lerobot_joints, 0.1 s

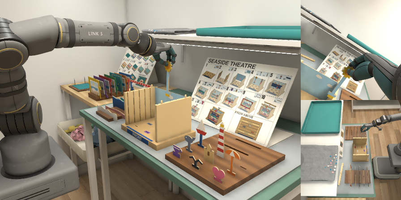R joints 112 40 112 113 -41 21 21, 520 -82 296, 45 25 -86, 89 -11 44, 0, tips 14 45 100, 18 54 106, 4 55 106. Torso joints 475. Base. Camera -34 -783 445, 55 79 -29, 82 -58 -2
{"j1.pos": 111.8, "j2.pos": 40.4, "j3.pos": 112.0, "j4.pos": 113.1, "j5.pos": -40.6, "j6.pos": 20.7, "j7.pos": 21.3, "grip.pos": 0, "thumb_x.pos": 14.3, "thumb_y.pos": 44.8, "thumb_z.pos": 99.8, "index_x.pos": 18.2, "index_y.pos": 54.5, "index_z.pos": 105.7, "middle_x.pos": 4.0, "middle_y.pos": 55.0, "middle_z.pos": 106.3, "t1.pos": 475.3, "forward.pos": 0.0, "left.pos": 0.0, "turn_left.pos": 0.0}

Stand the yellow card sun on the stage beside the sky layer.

{"j1.pos": 108.1, "j2.pos": 26.4, "j3.pos": 108.2, "j4.pos": 116.8, "j5.pos": -38.5, "j6.pos": 7.1, "j7.pos": 30.7, "grip.pos": 0, "thumb_x.pos": 13.4, "thumb_y.pos": 43.3, "thumb_z.pos": 100.5, "index_x.pos": 16.2, "index_y.pos": 51.5, "index_z.pos": 104.7, "middle_x.pos": 2.2, "middle_y.pos": 53.9, "middle_z.pos": 103.3, "t1.pos": 475.2, "forward.pos": -0.2, "left.pos": 0.1, "turn_left.pos": 0.0}
